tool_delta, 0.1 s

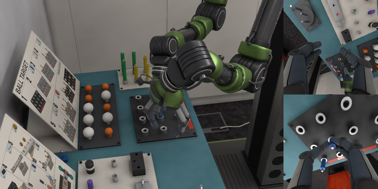R 36 793 992, 0 100 0, 24 0 97, 5, tips 0 -11 145, 12 11 146, -12 12 146. L 43 637 723, 0 100 0, -90 0 44, 48, tips 0 33 146, 12 -32 147, -12 -32 147. Base. Camera 843, -2 59 81, 100 4 0

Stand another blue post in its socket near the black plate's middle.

R500500499500500500505t500496500i500503500m500503500 L500500500500500500501t500500500i500500500m500500500 B500500500
